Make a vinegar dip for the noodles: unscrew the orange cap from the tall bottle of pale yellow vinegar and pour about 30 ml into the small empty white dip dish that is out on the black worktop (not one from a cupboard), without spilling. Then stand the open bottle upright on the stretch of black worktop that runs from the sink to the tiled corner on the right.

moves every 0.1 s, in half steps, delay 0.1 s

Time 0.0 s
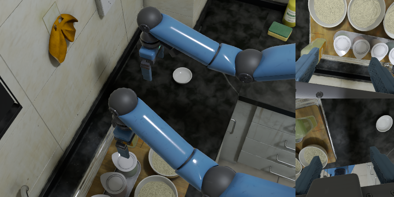C559 R482758436500600500538500593094e554718407 L467760367500600500462500407094e528725320

hold
R500504500 L500506500
R500518500e500518500 L500520500e500518500
R502536499e500536500 L502534499e500536500
R500542500e500544500 L502542499e500544500
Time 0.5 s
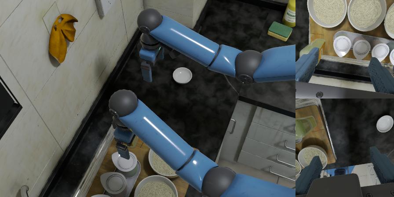C559 R482761436500600500538500593094e554719407 L467763367500600500462500407094e528726320

R498536501e498540501 L498536501e498540501
R500524500e500530500 L500524500e498530501
hold
hold
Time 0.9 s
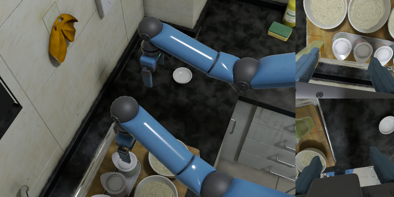C559 R482768436500600500538500593094e554728407 L467770367500600500462500407094e528735320

hold
hold
L500502500
R499504498501500502500 L496500502500506500500
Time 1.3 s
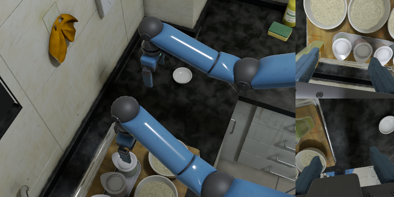C559 R482767436500600500537500593094e554728407 L467769366500600500462500407094e528735320

R498508492503500505500 L492492506500518500500
R497512481504500512500 L485484514500536500492
R495520469508498520500 L476474523500562500500
R493526461509498527500 L473466530500584500487
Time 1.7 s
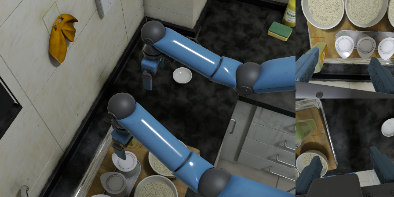C559 R481770433493600502537500593094e556731405 L464767369500600500444500417094e526732322

R493528456511498530500 L476462532500594500500
R493528456512498532500 L482462534500596500482
R492530454511500530500 L487464536501596502500
R492528454511500530500 L492466538501598502496
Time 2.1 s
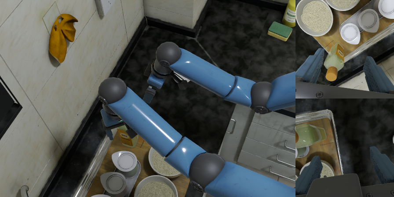C559 R480776423471595511536501593094e567745396 L459759376500600500404500474076e520721327

R492528454512498532500 L499470537500598500500
R492528454512498532500 L504470538500596500496
R492526454512498532500 L511474539500596500500
R494526454511498530500 L516476539500598500497
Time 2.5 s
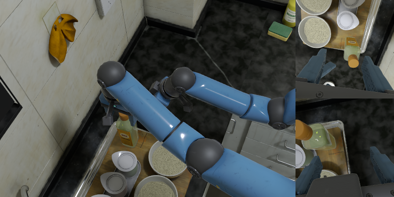C559 R478782413449584518535501594094e581755388 L459753385500600500411500546068e518712333

R494526454511498530500 L521478541502598499500
R494526454512498532500 L525482544502596499497
R495526455512498532500 L529484544501596502500
R496524457511498530500 L536486544501598502500
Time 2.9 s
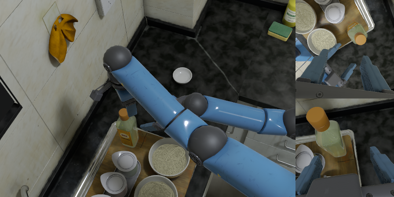C559 R476788403431568525534500594094e594760382 L464749394500600500465500594062e520705338

R495522460509498527500 L539488545500598500500
R496516466507498523500 L540492543500594500497
R499510476506500515500 L540496538500584500500
R500506487503500510500 L534498532500568500500
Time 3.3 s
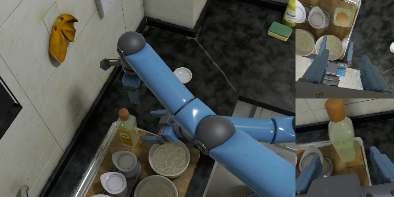C559 R475792395420553528533500595094e602762379 L473747403500600500536500593059e524702344

R500502496 L524498521502546499500
L514500511502526499500
R499500498 L507500505500512500500
hold
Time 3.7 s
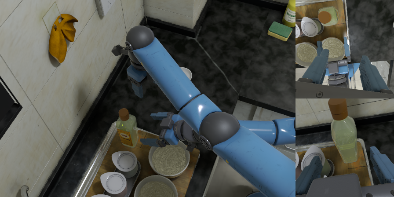C559 R475793394418550528533500594094e603763379 L477747408500600500563500578059e527703346

hold
hold
R486506507
R470516515
R453526522
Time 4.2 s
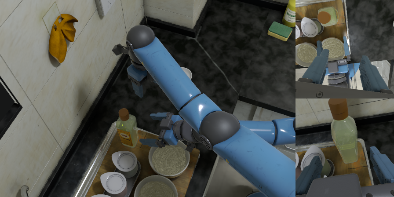C559 R474794395418550528533500594094e602762379 L477746408500600500563500577059e527702347

R439534527 L499500498
R434538525
R438538523
R448532517
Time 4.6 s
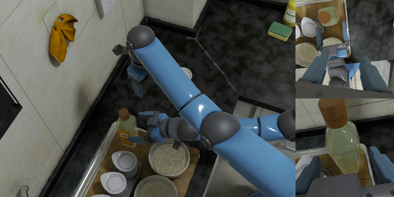C559 R462801400418550528533500594094e589758380 L477746408500600500563500578059e527703346

R460524514
R473516509
R485510506
R494504501
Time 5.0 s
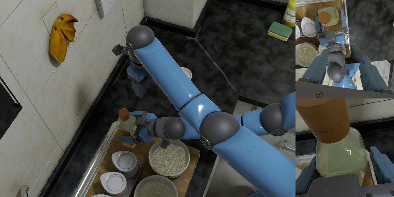C559 R452806403418550528533500594094e576752382 L477746408500600500563500578059e527703346

R498500501
R500500500
R500500500502500499460
R500498500502498499460
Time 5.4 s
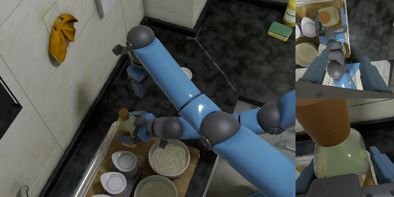C559 R451807404418550528533500594094e575752382 L477746408500600500563500578059e527702346

R502498499500500500460
R502500499
R500500500500500500500
R500498500500500500460
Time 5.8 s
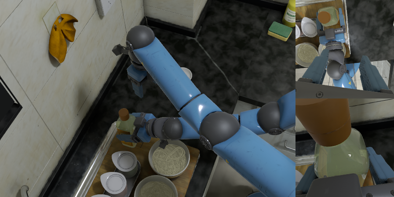C559 R451807403418550528533500595074e575752382 L477746408500600500563500578059e527702346

R500500500500500500460
R500500500500500500490
R502500499500500500490
R500500500500500500490 L500500500
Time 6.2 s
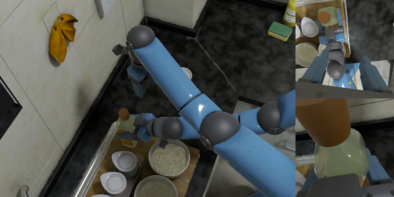C559 R451807404418550528533500595066e575751382 L477746408500600500563500578059e527702346

hold
hold
hold
hold
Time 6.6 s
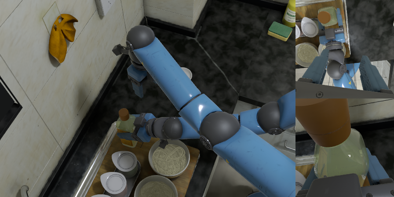C559 R451807404418550528533500595066e575751382 L477746408500600500563500578059e527702346

hold
R500490500 L496500497
R502478499 L492500493500498500500
R501456497500498500500 L486502487500496500500
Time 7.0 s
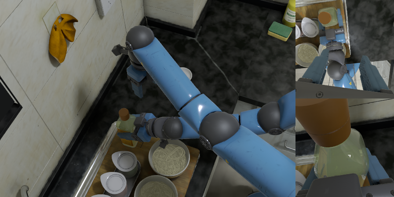C559 R451806404418551528533500595066e575752382 L477747407500600500563500578059e527702346

R504440495500494500500 L484502481500496500500
R516428492501486502500 L483502480500494500500
R531430486501476502500 L482502478500494500500
R537440484501472502500 L480504479500494500500
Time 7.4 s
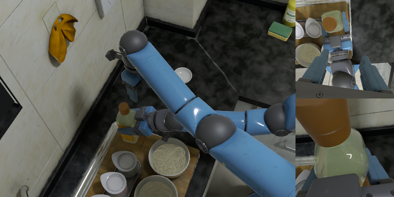C559 R454794402417551522525500597066e581755382 L472747404500600500560500580059e525703345

R535450484501472502500 L481504480500494500500
R528460485501474502500 L482502482
R523466488501480502500 L482502482500496500500
R516476492499486503500 L487502488
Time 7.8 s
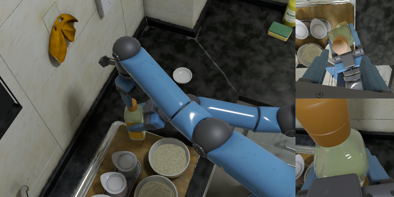C559 R461784399414551505505500600066e590759384 L468748399500600500557500582059e522703342

R511486495498492501500 L494500492
R505492497500496500500
hold
hold
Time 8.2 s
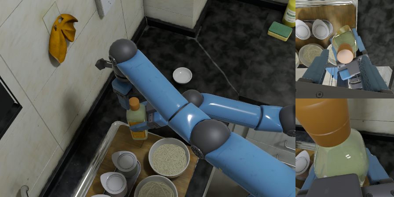C559 R463782398414551500500500600066e592759384 L466749398500600500556500583059e521703341

hold
hold
hold
L504498498
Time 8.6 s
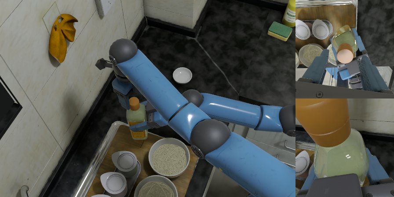C559 R463782398414551500500500600066e592759384 L467749398500600500556500583059e521703341

hold
hold
hold
L502508499500498500496
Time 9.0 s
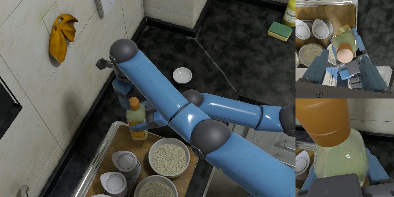C559 R463782398414551500500500600066e592759384 L467749398500600500556500583059e521703341

R502496499 L502520499500498500490
L502530499
L502534499500500500488
L502528499
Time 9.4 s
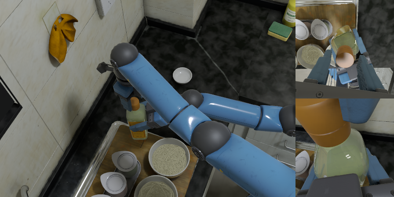C559 R463782398414551500500500600066e592759384 L467754398501600500555500583047e522704341

L502516499
L502506499
hold
hold
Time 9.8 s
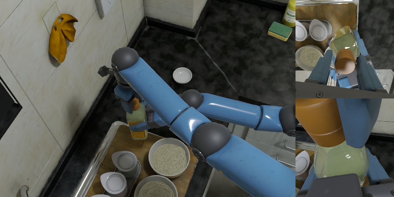C559 R463782398414551500500500600066e592759384 L467757398501600500556500583047e522706341

L502498499500500500460
L502498499500500500460
L500498500500500500460
hold
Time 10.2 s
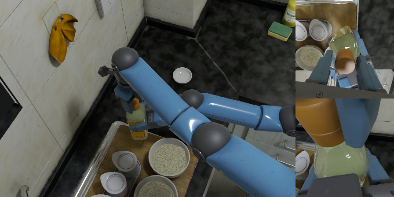C559 R463782398414551500500500600066e592759384 L467757398501600500556500583039e522706341

L502498499500500500466
hold
hold
hold
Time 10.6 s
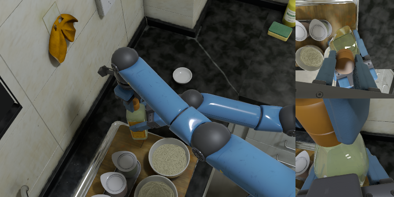C559 R463782398414551500500500600066e592759384 L467757398501600500556500583034e522705341

hold
hold
R502496499501502502500 L502498499500486500500
R503496501501506502500 L502498499500466500500
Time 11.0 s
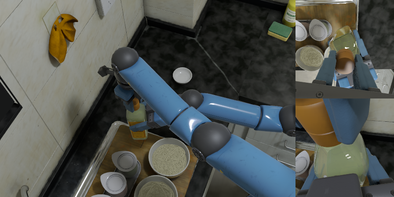C559 R463782398414550500500500600066e592759384 L467757398501600500555500584034e522705341

R503496501500512500500 L502498499500438500500
R503496501500516500500 L502498499500414500500
R501496502500518500500 L502498499500400500500
R502496504500518500500 L502498499500396500500
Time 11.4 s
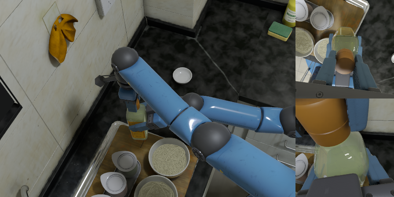C559 R463782398414551507508500600066e592760383 L467757398501600500507500600034e522705341

R503496501500518500500 L502498499500396500500
R503496501500518500500 L502498499500396500500
R503496501500518500500 L500498500500396500500
R502496504500518500500 L500498500501394502500
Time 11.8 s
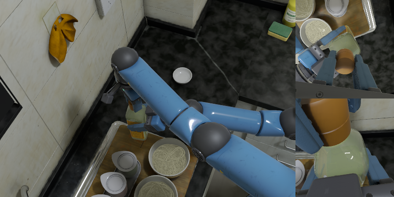C559 R463782399416551519522500598066e592760382 L467757398501600500434501575034e522705341

R501496502501516502500 L500498500501394502500
R503498501500516500500 L502500499500396500500
R504498500500518500500 L502500499500396500500
R504496500500518500500 L502498499500396500500
